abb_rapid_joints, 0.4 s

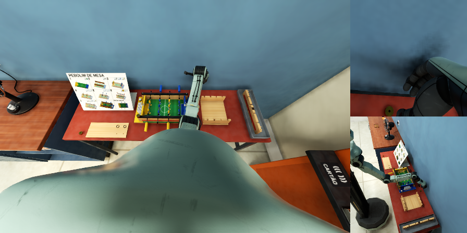R joints 4 35 72 -10 -71 17, 801 -62 122, 0 0 -100, 94 -34 0, 40, tips 20 27 149, 31 86 149, 8 85 150, -13 48 80. Torso joints 708. Base. Head 10 62. Camera 94 11 849, 46 8 -88, 17 -99 0
MoveAbsJ [3.8,34.6,72.0,-10.1,-71.0,16.6], vmax, fine, tool0;
g_MoveTo 39.6;
Set_thumb [19.9,26.7,148.8];
Set_index [30.7,85.6,149.5];
Set_middle [8.2,85.0,149.8];
Set_ring [-13.2,48.3,79.6];
Set_torso [708.5];
Set_base [0.0,0.0,0.0];
Set_head [9.9,62.1];

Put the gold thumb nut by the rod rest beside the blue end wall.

MoveAbsJ [3.8,34.9,73.1,-10.0,-72.4,16.3], vmax, fine, tool0;
g_MoveTo 39.8;
Set_thumb [19.8,26.8,148.8];
Set_index [30.5,86.1,149.5];
Set_middle [8.2,85.2,149.8];
Set_ring [-13.2,48.3,79.7];
Set_torso [665.0];
Set_head [10.0,62.1];
